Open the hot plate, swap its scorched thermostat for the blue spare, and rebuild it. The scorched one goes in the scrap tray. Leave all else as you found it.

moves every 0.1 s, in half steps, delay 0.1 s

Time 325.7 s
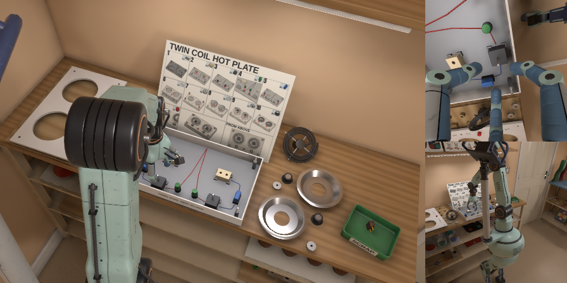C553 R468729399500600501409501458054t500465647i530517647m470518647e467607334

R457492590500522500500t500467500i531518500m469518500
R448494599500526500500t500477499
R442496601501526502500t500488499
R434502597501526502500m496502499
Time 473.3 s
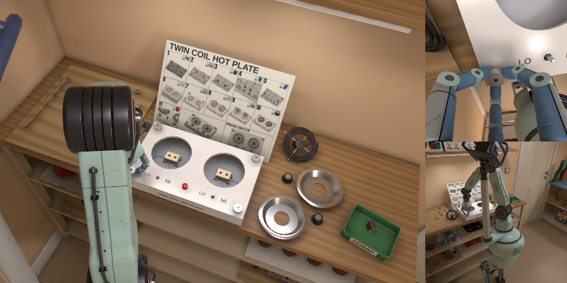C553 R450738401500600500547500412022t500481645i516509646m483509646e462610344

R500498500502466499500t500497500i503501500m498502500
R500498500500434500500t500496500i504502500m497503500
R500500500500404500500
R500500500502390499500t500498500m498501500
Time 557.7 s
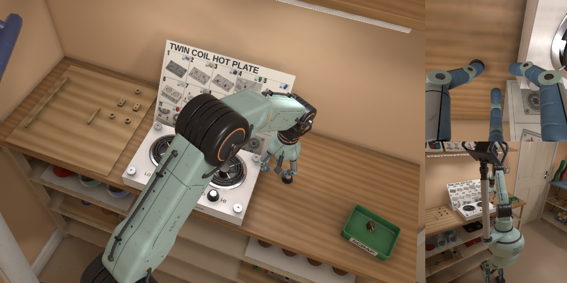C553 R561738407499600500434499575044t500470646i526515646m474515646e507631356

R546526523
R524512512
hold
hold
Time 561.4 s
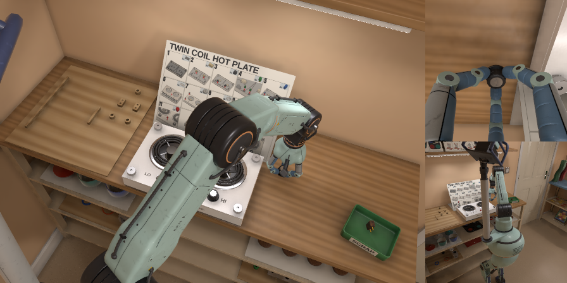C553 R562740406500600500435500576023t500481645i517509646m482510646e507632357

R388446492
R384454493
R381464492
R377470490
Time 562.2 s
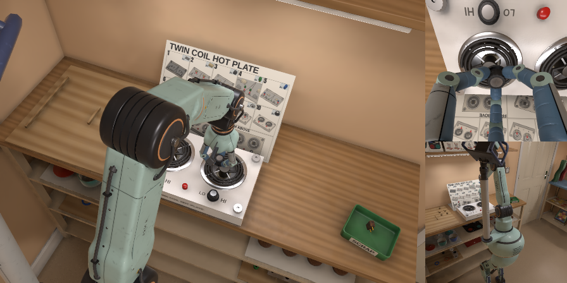C553 R511723402501600500434501575023t500481645i517509646m482510646e477610340

R374508493
R379516493
R387520493
R409518494
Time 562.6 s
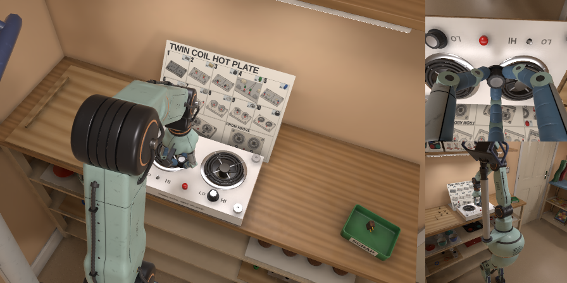C553 R484724400501600500434501575023t500481645i517509646m482510646e469607334

R438512496
R469506498
hold
hold
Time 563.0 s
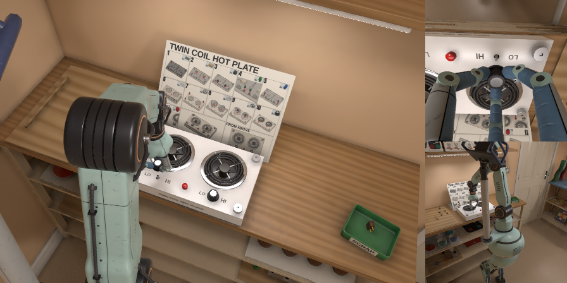C553 R470727399501600500434501575023t500481645i517509646m482510646e467607334

hold
R497514492500500503500
R497530485t500510496i485493492
R499538486
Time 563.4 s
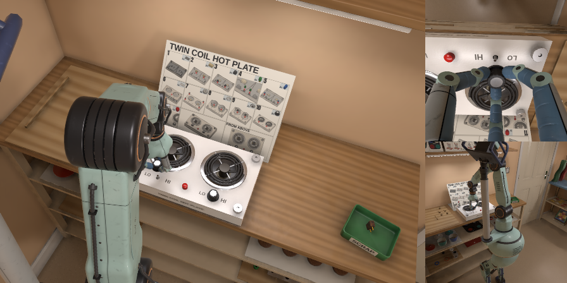C553 R470728399500600500434500575023t500481645i517509646m482510646e467607334

R499536491
R499526496
R499516498
hold
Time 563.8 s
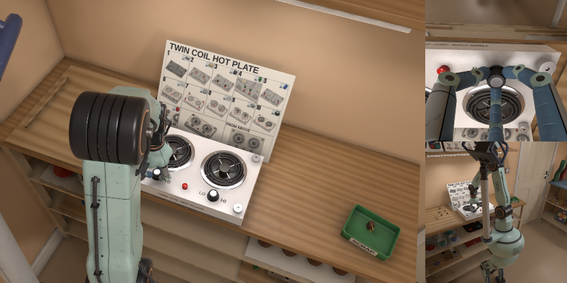C553 R469735396499600500434500575023t500481645i517509646m482510646e467608338

R500502500
hold
hold
R500504500
R500508500m516492491
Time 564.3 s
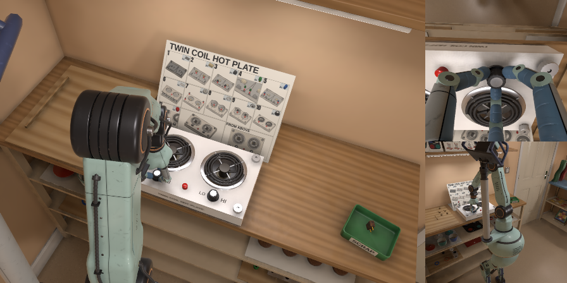C553 R469736396499600500433500575023t500481645i517509646m482510646e467608339

R500510500
R500510500
hold
hold
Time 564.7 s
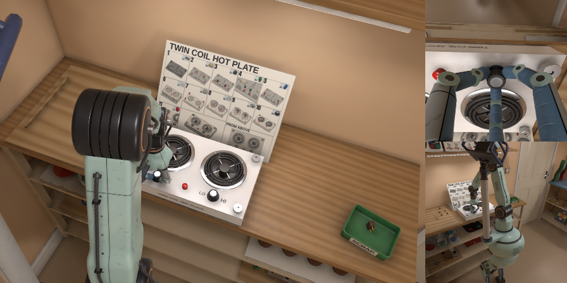C553 R469738397499600500433499575023t500481646i517509646m482510646e467609340

Rt500507497i488495495m512494494
Rt500502499i496498498m504498498
R500502500t500499500i501501500m499501500
R500498500t500497500i503502500m497502500
R499486498t500495500i505503500m496503500
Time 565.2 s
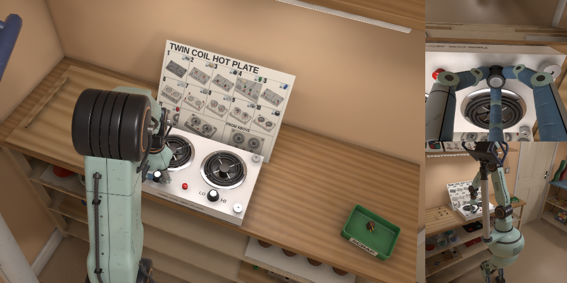C553 R469738396499600500434499575025t500480646i517510646m482510646e467609340

R498466494t500482500i516509500m485509500
R493442480t500478501i519511501m482510501
R486424463
R478422442
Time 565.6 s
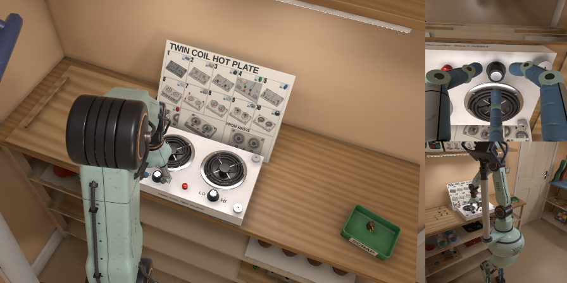C553 R469731395499600500433500575054t500465646i530517646m470517646e467606333

R473426426
R470430421
R472434424m499501500
R478450442
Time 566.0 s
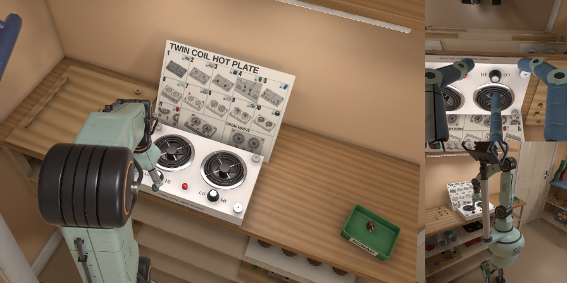C553 R463714380500600501433499575072t500456647i538522647m462522647e466602307

R485468462
R492484481
hold
hold
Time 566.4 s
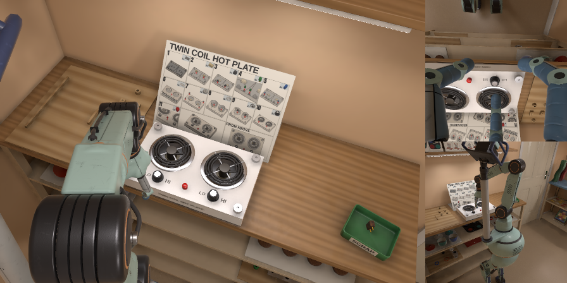C553 R460706371500600500434499575072t500456647i538522647m462522647e467603293

hold
hold
hold
hold
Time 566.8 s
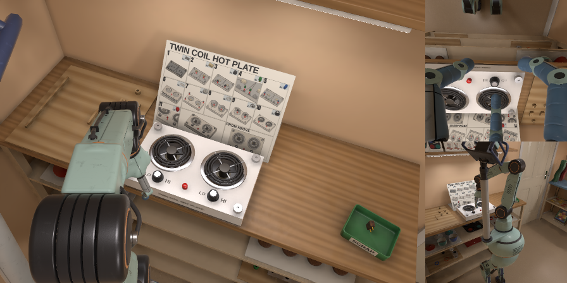C553 R460706371499600500434500575072t500456647i538522647m462522647e467603294

hold
hold
hold
hold
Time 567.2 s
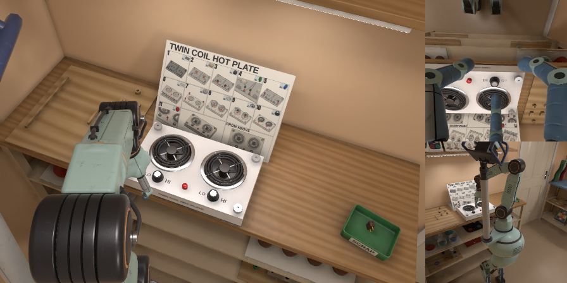C553 R460706371499600500434500575072t500456647i538522647m462522647e467603294

hold
hold
hold
hold
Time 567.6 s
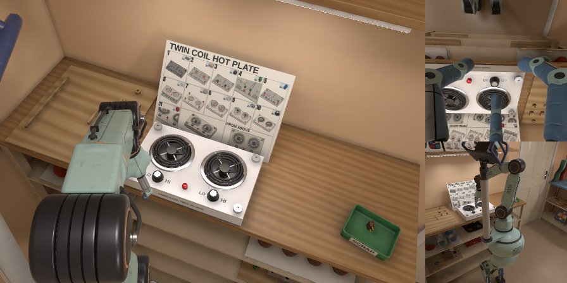C553 R460706371499600500434500575072t500456647i538522647m462522647e467603294

done
